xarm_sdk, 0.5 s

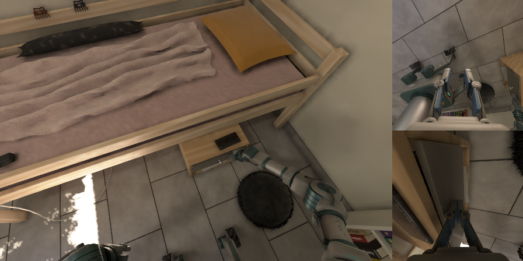R 637 -343 250, 34 14 -93, -94 3 -34, 0. L 368 235 560, -9 0 -100, 90 -42 -8, 30. Base. Head -20 62. Camera 391 -22 1242, 44 -16 -89, -34 -94 0
right.set_servo_cartesian([636.6, -342.9, 250.2, -159.8, 7.9, -89.0])
right.set_gripper_position(0)
left.set_servo_cartesian([368.0, 235.5, 560.2, -175.5, 2.3, 65.0])
left.set_gripper_position(268)
base.move(0.0, 0.0, 0.0)
head.move(-19.9, 62.0)

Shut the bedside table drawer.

right.set_servo_cartesian([650.6, -342.9, 250.4, -159.5, 7.9, -89.0])
base.move(0.0, -0.1, 0.0)
